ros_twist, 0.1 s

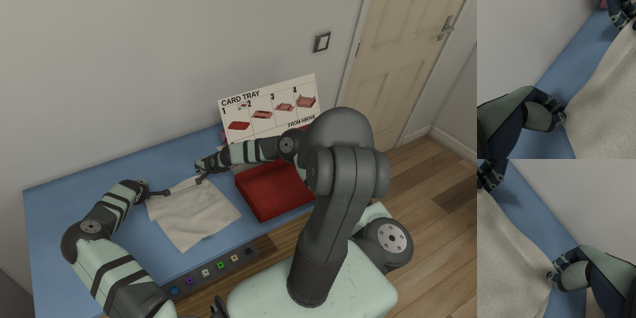R 676 -42 25, 10 8 -99, 99 11 11, 0, tips 14 37 102, 18 48 105, 4 47 105, -11 43 102. L 676 163 25, 9 -8 -99, -99 10 -10, 0, tips 14 -38 102, 17 -49 105, 3 -45 104, -11 -43 102. Base. Camera -87 206 911, 62 -33 -71, -47 -88 0

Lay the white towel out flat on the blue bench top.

right_twist: {linear: {x: 0.000, y: 0.000, z: 0.000}, angular: {x: 0.00, y: 0.00, z: 0.00}}
right_gripper: {position: 0.000}
right_thumb: {thumb_x: 0.000, thumb_y: 0.000, thumb_z: 0.000}
right_index: {index_x: 0.000, index_y: 0.000, index_z: 0.000}
right_middle: {middle_x: 0.000, middle_y: 0.000, middle_z: 0.000}
right_ring: {ring_x: 0.000, ring_y: 0.000, ring_z: 0.000}
left_twist: {linear: {x: 0.000, y: 0.000, z: 0.000}, angular: {x: 0.00, y: 0.00, z: 0.00}}
left_gripper: {position: 0.007}
left_thumb: {thumb_x: -0.010, thumb_y: 0.101, thumb_z: 0.010}
left_index: {index_x: 0.002, index_y: -0.070, index_z: 0.010}
left_middle: {middle_x: 0.000, middle_y: -0.060, middle_z: 0.001}
left_ring: {ring_x: 0.000, ring_y: -0.061, ring_z: 0.000}
cmd_vel: {linear: {x: 0.000, y: 0.000}, angular: {z: 0.00}}
